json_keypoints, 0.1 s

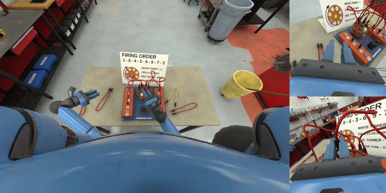R 451 4 234, 87 49 3, 48 -86 -18, 14. L 431 349 223, 66 -61 -44, -68 -73 0, 23. Base. Head 0 63. Camera 93 0 832, 45 0 -89, 0 -100 0
{"right": {"points": [346.1, -54.2, 230.4, 442.7, 18.7, 236.9, 459.0, -10.3, 230.9]}, "left": {"points": [352.4, 422.6, 276.3, 416.8, 333.8, 223.1, 445.9, 365.1, 223.2]}, "base": [0.0, 0.0, 0.000], "head": [0.000, 1.099]}

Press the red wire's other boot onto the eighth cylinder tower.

{"right": {"points": [355.8, -31.6, 233.1, 461.6, 25.4, 225.4, 469.3, 7.2, 222.5]}, "left": {"points": [352.4, 422.5, 276.3, 416.7, 333.7, 223.1, 445.9, 365.0, 223.3]}, "base": [0.1, 0.0, 0.000]}
